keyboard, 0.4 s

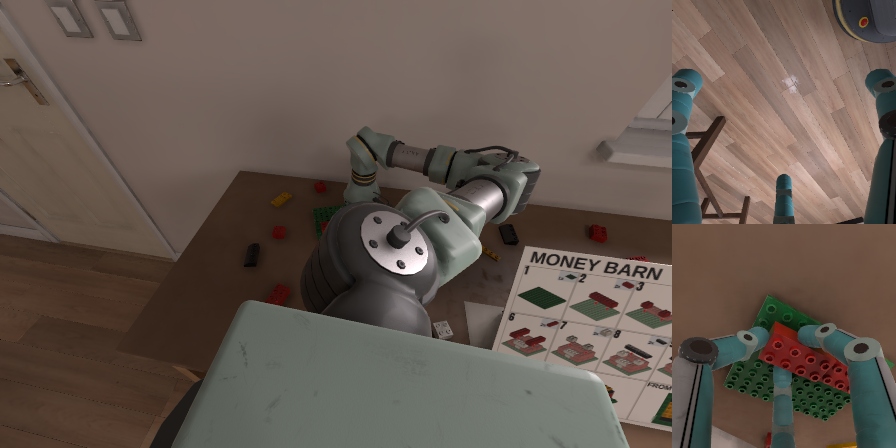R 68 576 545, 0 100 0, -99 0 -16, 32, tips 0 -24 146, 21 11 147, -22 11 147. L -156 315 -667, 0 100 0, 21 0 98, 142, tips 0 82 147, 71 -41 147, -71 -41 147. Base. Head -78 47. Camera 1364, 0 73 68, 100 0 0

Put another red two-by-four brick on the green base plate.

R> r11 s1 z4 thumb 0 -6 1 index 15 5 5 middle -14 4 5
